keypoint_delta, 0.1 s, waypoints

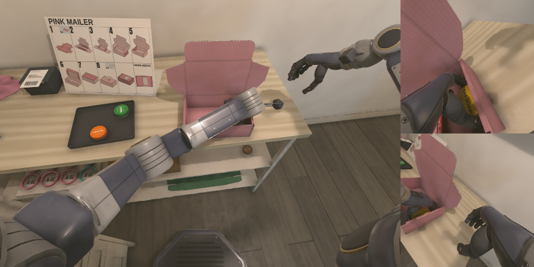R 335 416 492, -21 98 -1, -45 -9 89, 51, tips 15 14 124, 21 80 125, 4 80 125, -13 81 122, -28 83 109. L 143 574 467, 0 100 0, 5 0 -100, 86, tips 15 4 124, 23 -97 126, 6 -97 126, -10 -41 66, -21 -39 60. Base. Head 0 55. Camera 595, 0 82 57, 100 0 0

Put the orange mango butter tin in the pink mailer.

R500500500503501497497500504t500500500i499500500m500499500r500500500l499501500 L500486500501500496499499505i500500500m500500500r500500500l500500500 B500500500
